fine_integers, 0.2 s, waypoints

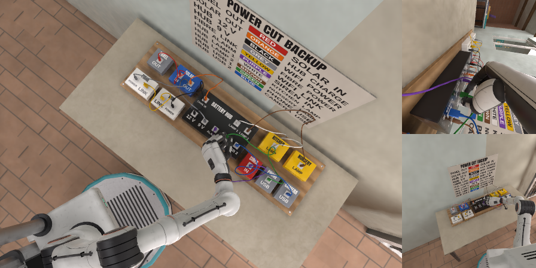R 763 83 114, 79 35 -50, -37 93 5, 2, tips 23 49 176, 26 80 178, 9 64 89, -15 61 79, -31 59 72. Base. Camera 592 -3 1277, 7 13 -99, 86 -51 0
76306,8337,11424,-3711,20778,2840,168,2347,4892,17633,2552,7959,17778,926,6421,8859,-1466,6057,7928,-3102,5900,7186,0,0,0

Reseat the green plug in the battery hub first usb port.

76278,8407,11420,-3563,20794,3101,0,2713,7524,16718,2776,5432,16688,927,6424,8850,-1423,6060,7949,-3027,5893,7182,-17,-12,-1
